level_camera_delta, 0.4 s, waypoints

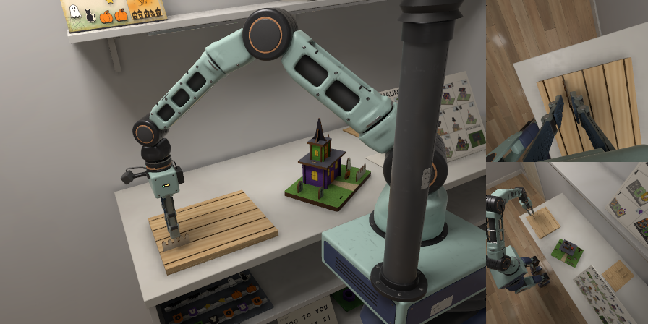R -243 566 800, 0 100 -1, -39 0 92, 20. Base. Camera 650, -4 44 90, 100 10 0

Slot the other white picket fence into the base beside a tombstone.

R500535499501500500480 B500500500
